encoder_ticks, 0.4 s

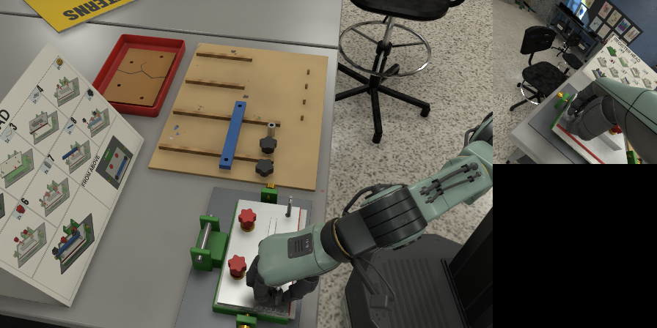R joints -35 14 97 -26 -79 37, 602 277 981, 7 -1 -100, 99 -8 7, 11, tips 19 40 149, 31 71 150, 8 71 150, -13 52 68. Torso joints 784. Base. Camera 669 587 1705, -2 -64 -77, -100 4 0
1647,2209,3152,1757,1152,2475,11,19,40,149,31,71,150,8,71,150,-13,52,68,784,0,0,2048

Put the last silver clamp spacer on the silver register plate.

1650,2220,3190,1762,1110,2450,32,19,31,149,31,82,150,8,82,150,-13,50,76,784,0,0,2048
